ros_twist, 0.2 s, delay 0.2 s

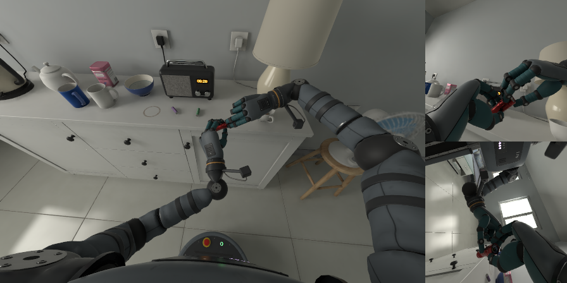R 491 -35 114, 19 70 -69, -73 57 37, 20, tips 16 30 124, 24 65 125, 6 64 125, -10 40 65, -21 39 59. L 492 -1 87, 93 -29 -24, -37 -60 -71, 16, tips 15 -31 124, 23 -62 125, 6 -62 124, -10 -43 56, -22 -42 51. Camera 129 4 468, 61 5 -79, 8 -100 0

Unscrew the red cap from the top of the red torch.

right_twist: {linear: {x: -0.002, y: 0.003, z: 0.001}, angular: {x: -0.39, y: -1.45, z: 1.44}}
right_gripper: {position: 0.004}
right_thumb: {thumb_x: 0.001, thumb_y: 0.011, thumb_z: -0.003}
right_index: {index_x: -0.004, index_y: -0.009, index_z: -0.001}
right_middle: {middle_x: 0.000, middle_y: 0.000, middle_z: 0.000}
right_ring: {ring_x: 0.000, ring_y: 0.000, ring_z: -0.006}
right_little: {little_x: 0.000, little_y: 0.000, little_z: -0.006}
left_twist: {linear: {x: 0.006, y: 0.010, z: 0.004}, angular: {x: 0.17, y: 0.68, z: -0.63}}
left_gripper: {position: 0.001}
left_thumb: {thumb_x: 0.000, thumb_y: 0.000, thumb_z: 0.000}
left_index: {index_x: 0.000, index_y: 0.000, index_z: 0.000}
left_middle: {middle_x: 0.000, middle_y: 0.000, middle_z: 0.000}
left_ring: {ring_x: 0.000, ring_y: 0.000, ring_z: 0.000}
left_little: {little_x: 0.000, little_y: 0.000, little_z: 0.000}
